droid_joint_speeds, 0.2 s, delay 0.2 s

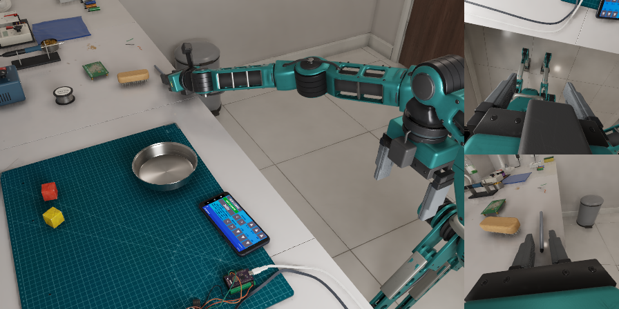R joints 75 61 -87 23 -153 42 82, 458 -864 12, 15 -92 -37, -99 -16 1, 30. L joints 114 8 -75 91 -65 106 -90, 345 -32 198, 0 0 -100, 0 -100 0, 94. Torso joints 5. Camera 837 321 726, -34 -69 -64, -89 45 -1

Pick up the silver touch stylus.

[0.00, 0.02, 0.00, 0.06, -0.01, 0.03, 0.02, 1.00, 0.00, 0.00, 0.00, 0.00, 0.00, 0.00, 0.00, 0.00, 0.000]
